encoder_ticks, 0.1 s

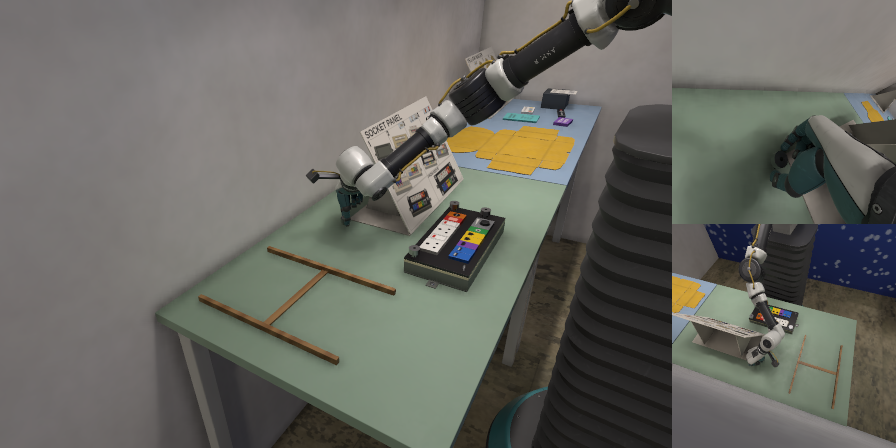R joints -14 53 53 28 -70 119, 100 -746 21, -1 0 -100, -72 -70 0, 20, tips 14 22 124, 15 71 126, 6 43 74, -10 40 66, -21 39 60. Torso joints 454. Base. Camera 963 -96 599, -69 -54 -48, -60 80 -4
1886,2646,2651,2367,1250,3404,20,14,22,124,15,71,126,6,43,74,-10,40,66,-21,39,60,454,0,0,2048

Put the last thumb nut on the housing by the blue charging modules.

1885,2647,2652,2368,1250,3404,19,15,24,124,15,69,126,6,43,74,-10,40,66,-21,39,60,454,0,0,2048
